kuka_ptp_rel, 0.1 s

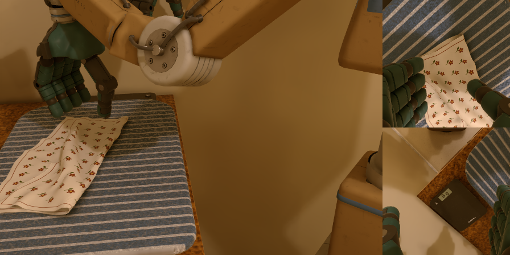R joints 67 -7 49 7 -111 -65, 646 4 266, 0 0 -100, 0 100 0, 156, tips 0 -96 181, 43 93 184, 14 93 184, -14 93 184, -43 93 184. L joints 39 19 73 23 -113 15, 592 295 155, -5 -5 -100, -99 -12 5, 71, tips 0 50 180, 43 -47 184, 14 -47 184, -14 -47 184, -43 -47 184. Torso joints 739. Camera -94 785 515, 56 -69 -46, -78 -62 -1

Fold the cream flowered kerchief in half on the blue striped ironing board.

L: PTP_REL {A1 -0.41, A2 -0.46, A3 0.92, A4 -0.61, A5 0.07, A6 4.99}
L: GRIP(70.1)
L: SET_thumb({thumb_x 0.0, thumb_y 3.0, thumb_z -0.2})
L: SET_index({index_x 0.0, index_y -1.6, index_z 0.0})
L: SET_middle({middle_x 0.0, middle_y -1.6, middle_z 0.0})
L: SET_ring({ring_x 0.0, ring_y -1.6, ring_z 0.0})
L: SET_little({little_x 0.0, little_y -1.6, little_z 0.0})
